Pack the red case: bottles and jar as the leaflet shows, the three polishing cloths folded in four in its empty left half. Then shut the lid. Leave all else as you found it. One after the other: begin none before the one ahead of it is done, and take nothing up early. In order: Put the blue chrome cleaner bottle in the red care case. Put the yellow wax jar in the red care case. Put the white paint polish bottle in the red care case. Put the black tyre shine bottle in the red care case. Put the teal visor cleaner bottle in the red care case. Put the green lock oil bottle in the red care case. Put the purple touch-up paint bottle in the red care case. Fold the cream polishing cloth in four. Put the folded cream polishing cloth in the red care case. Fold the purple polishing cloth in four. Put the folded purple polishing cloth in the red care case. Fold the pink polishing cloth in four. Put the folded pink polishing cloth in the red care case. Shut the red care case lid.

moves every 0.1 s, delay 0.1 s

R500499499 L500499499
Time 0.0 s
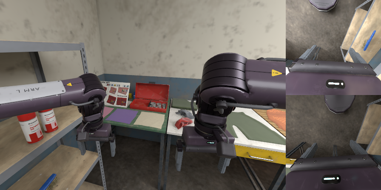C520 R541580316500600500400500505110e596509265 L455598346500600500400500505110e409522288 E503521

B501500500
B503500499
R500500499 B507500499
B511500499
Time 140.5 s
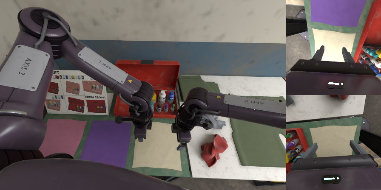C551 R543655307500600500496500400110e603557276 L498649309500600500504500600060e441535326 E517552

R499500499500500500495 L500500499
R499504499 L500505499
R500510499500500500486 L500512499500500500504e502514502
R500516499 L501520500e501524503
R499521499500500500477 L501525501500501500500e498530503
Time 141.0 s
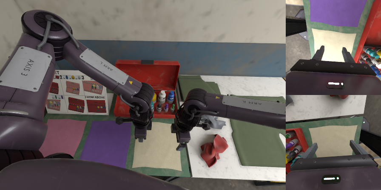C551 R543657307500600500496500400110e602558277 L498651309500600500504500600060e441538327 E517552

R499523499 L501527500e500528502
R498522499501501500491e494510502 L501528500e505523502
R499522499 L501527500e508517501
R500523499501501500490 L501527500501501499500e505521499
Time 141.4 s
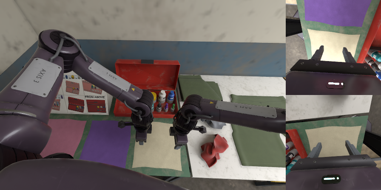C551 R542667307500600500495500400078e600563277 L499663310499600500505501600064e442549327 E517552

R499523499 L502527500e503525498
R499522500500500501496 L501527500e502526497
R499522499 L500527500
R499522499 L501526500500501500500e502523496
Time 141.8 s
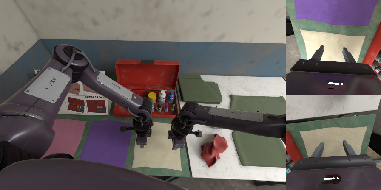C551 R542678308500600500495500400064e598569278 L499676310500600500506500600064e444559327 E517552

R500518499 L501521500e501520496
R500512499 L500515499e499517496
R500505499 L500507499
hold
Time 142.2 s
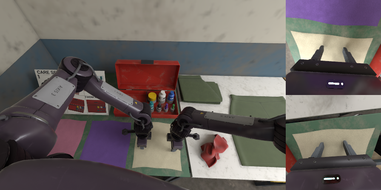C551 R542686308499600500495500400064e595573278 L499685311500600500507500600064e444568325 E517552

hold
hold
hold
hold
L500500499
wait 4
R500500499 L500501499
R500501499 L500502499
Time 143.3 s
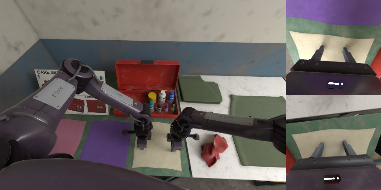C551 R542686308499600500495500400064e595573278 L499686311500600500507500600064e444569325 E517552

L500502499
L500502499
L500502499
R499500500
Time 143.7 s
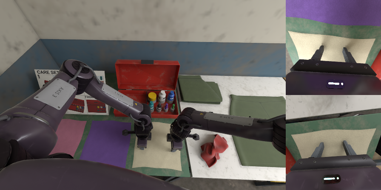C551 R542686308499600500495500400064e595574278 L499687311500600500507500600064e444569325 E517552

R499501500 L500502499
hold
R500500499
hold
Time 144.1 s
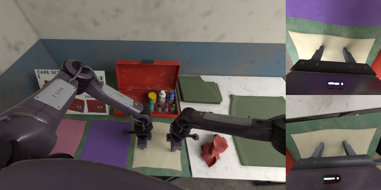C551 R542687308499600500495500400064e595574278 L500687311500600500507500600064e444569325 E517552

hold
R500501499
R500502499
R501502499
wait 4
R501502499500501500490 L500502499500500500492
hold
L500502499500500500492
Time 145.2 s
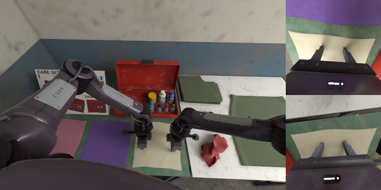C551 R542687308499600500494500400064e595574278 L500687311500600500507500600064e445569325 E517552

hold
L500502499500500500497
hold
R500502499500500499492 L499502499500500500493
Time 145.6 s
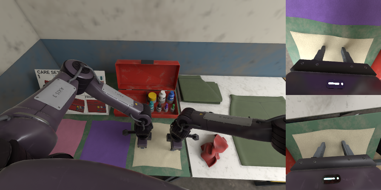C551 R542687308499600500494500400055e595574278 L500687311500600500507500600053e445569325 E517552

hold
R500502499500500500497
hold
hold
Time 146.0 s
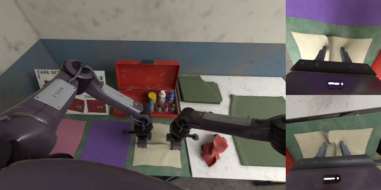C551 R542687308500600500494500400044e595574278 L500687311500600500507500600046e444569325 E517552

hold
hold
hold
R500502499500500500505
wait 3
R500502499500500500505
R500502499500500500497
hold
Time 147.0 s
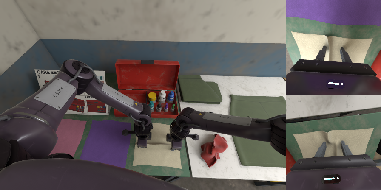C551 R542687308500600500494500400049e595574278 L500687311500600500507500600046e444569325 E517552

hold
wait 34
R500502499500500500490 L499502499500499500490
hold
L499502499500500500500
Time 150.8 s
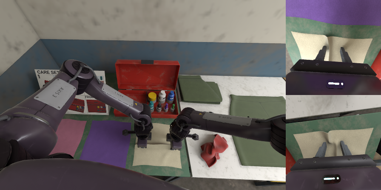C551 R542687308500600500494500400046e595574278 L500687311500600500506500600046e444570325 E517552

hold
hold
hold
R501502499500500500492 L499502499500500500492
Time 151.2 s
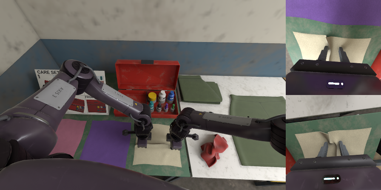C551 R542687308500600500494500400036e595574278 L500687311500600500506500600037e444570325 E517552

hold
R501502499500500500497 L499502499500500500497
hold
R501502499500500500493 L499502499500500500493
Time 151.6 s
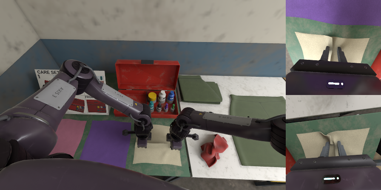C551 R542687308500600500494500400026e595574278 L500687311500600500506500600026e444570325 E517552

hold
hold
hold
R501502498500500500490 L499502499500500500490
hold
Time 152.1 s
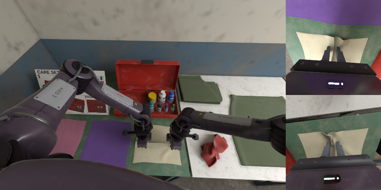C551 R542687308500600500494500400019e595574278 L500687311500600500507500600020e444570325 E517552

R501502499
L499502500
R501502499500500500495 L499502500500499501495
R501502499500500500495 L499502500500499501495
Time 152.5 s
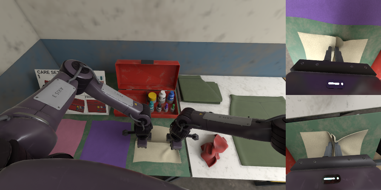C551 R542687308499600500494500400009e595574278 L500687311501600500507500600011e444570325 E517552

L499502499500500500500
hold
L498502499500500500495
hold
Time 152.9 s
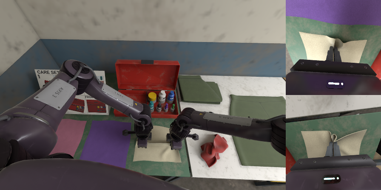C551 R542687308499600500495500400003e595574278 L500687311500600500506500600003e444570325 E517552

hold
hold
hold
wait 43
R502496499 L498496499
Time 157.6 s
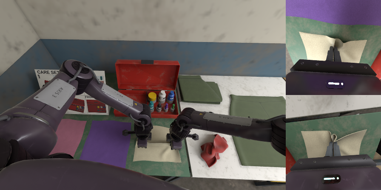C551 R542687308499600500495500400003e595574278 L500687311501600500506500600002e444570325 E517552

R502490499500501499500 L498489500
R501482499 L499482500
R500477498500500499500 L498478499500500501500
R501476499 L499476500
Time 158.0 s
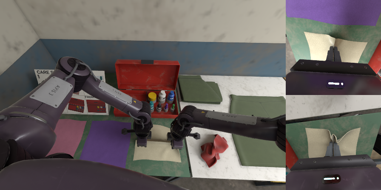C551 R542681308500600500494500400003e596572277 L499681310500600500506500600002e442567325 E517552

R501477500 L499476501
R501477502 L499477503e496483503
R501477504 L499477504
R501477505 L499478504
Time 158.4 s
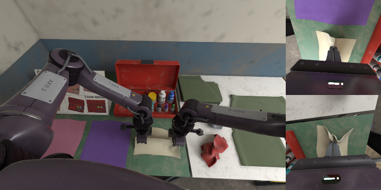C551 R542671309500600500494500400003e599567277 L499671312500600500506500600002e440561326 E517552

R501478505e499486504 L499479505
R501480507 L499480507
R500483510 L499482510
R500487514 L500487514
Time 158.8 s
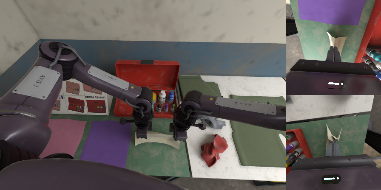C551 R542663311500600500494500400003e600561278 L499663314500600500506500600002e438555327 E517552

R501491518 L500491518
R501493520 L500493521
R501494521 L500494522
R501495522 L500495522
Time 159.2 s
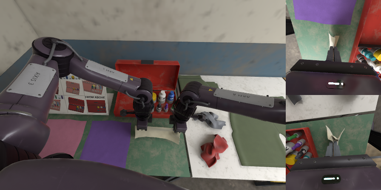C551 R542658320500600500494500400003e597559280 L500658323500600500506500600002e436552327 E517552

R502495522 L500495522
R502495521 L500495522e505493501
R501495521 L500496520
R501496517 L501496517
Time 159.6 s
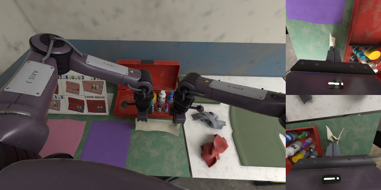C551 R543656330500600500494500400003e593558283 L500656333500600500506500600002e436550327 E517552

R501497512 L500497512
R501498505 L500498505
hold
hold
